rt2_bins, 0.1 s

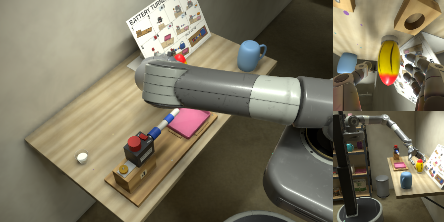R 666 -324 103, 13 -77 -62, 99 17 0, 91, tips 0 -59 176, 30 56 178, 0 56 178, -30 56 178. Base. Camera 139 567 1056, 35 -53 -77, -85 -52 -3

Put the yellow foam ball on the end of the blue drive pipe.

0 129 122 124 128 129 127 103 128 130 128 128 126 128 128 126 128 128 126 128 128 128 128
